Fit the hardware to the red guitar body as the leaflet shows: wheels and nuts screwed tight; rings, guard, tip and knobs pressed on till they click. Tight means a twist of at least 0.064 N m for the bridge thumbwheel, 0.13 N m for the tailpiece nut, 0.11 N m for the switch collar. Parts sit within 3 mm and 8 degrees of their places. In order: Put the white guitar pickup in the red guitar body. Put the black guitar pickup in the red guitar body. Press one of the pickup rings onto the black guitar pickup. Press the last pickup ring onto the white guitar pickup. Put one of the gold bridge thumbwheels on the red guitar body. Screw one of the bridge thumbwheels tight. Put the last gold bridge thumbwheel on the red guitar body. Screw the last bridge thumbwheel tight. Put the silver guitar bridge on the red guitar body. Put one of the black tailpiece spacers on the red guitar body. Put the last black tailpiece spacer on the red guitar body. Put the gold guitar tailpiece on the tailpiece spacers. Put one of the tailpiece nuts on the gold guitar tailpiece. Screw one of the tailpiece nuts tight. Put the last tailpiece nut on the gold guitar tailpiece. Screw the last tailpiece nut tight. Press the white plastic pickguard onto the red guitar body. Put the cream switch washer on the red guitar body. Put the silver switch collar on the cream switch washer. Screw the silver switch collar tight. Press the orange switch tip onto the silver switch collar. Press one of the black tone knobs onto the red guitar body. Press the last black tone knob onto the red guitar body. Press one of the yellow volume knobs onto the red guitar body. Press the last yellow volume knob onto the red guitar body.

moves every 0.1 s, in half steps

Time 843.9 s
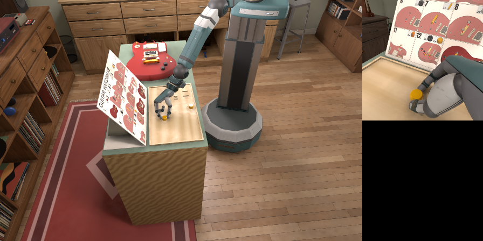C547 R476717460509581442401500484010t515529624i515563625m507544572e545620547

Rt501513496i502488496m500500497
Rm500500497
Rt500510498i501490498m500500497
Rt500506499i501494499m500500497
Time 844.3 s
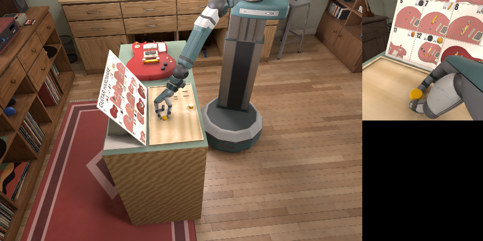C547 R476717460509581442401500484010t515529624i515563626m507544568e545620547

Rm500500497
R500496500m500500497
R500478506
R501458514
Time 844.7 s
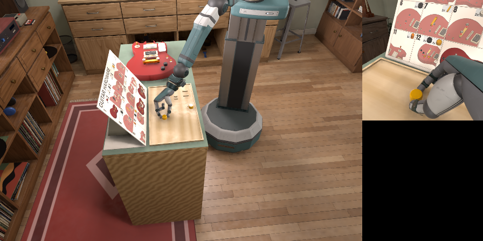C547 R476714460509581442401500484010t515528624i516563626m507544565e545618547

R500448547500504500500
R502454578500508500500
R501466599500510500500t501507498
R503480606501512499500t501509498i501492498
